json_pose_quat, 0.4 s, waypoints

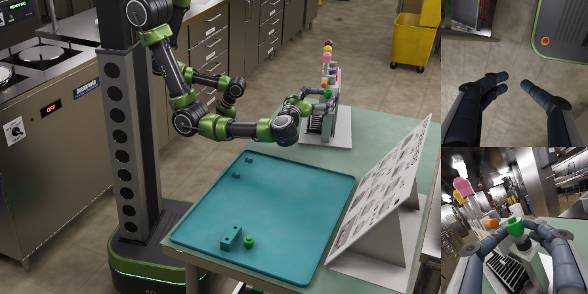R 654 -156 1086, 69 72 5, 70 -65 -30, 27, tips 0 -17 146, 12 21 146, -12 32 147. L 249 227 677, 19 1 -98, -98 -4 -19, 20, tips 0 19 145, 12 -18 147, -12 -18 147. Base. Camera 680 -1668 1772, -21 83 -51, 97 24 0
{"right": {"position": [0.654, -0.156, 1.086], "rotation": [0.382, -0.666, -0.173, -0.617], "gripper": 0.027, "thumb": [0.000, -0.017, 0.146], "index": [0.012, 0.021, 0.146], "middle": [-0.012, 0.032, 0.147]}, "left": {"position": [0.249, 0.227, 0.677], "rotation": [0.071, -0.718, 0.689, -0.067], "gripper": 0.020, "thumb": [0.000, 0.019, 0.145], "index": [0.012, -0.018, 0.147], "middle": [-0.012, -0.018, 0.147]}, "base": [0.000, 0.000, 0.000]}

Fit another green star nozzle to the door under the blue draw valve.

{"right": {"position": [0.653, -0.158, 1.087], "rotation": [0.380, -0.669, -0.168, -0.616], "gripper": 0.012, "thumb": [0.000, -0.010, 0.144], "index": [0.012, 0.013, 0.144]}, "left": {"gripper": 0.021}, "base": [0.000, 0.000, 0.001]}
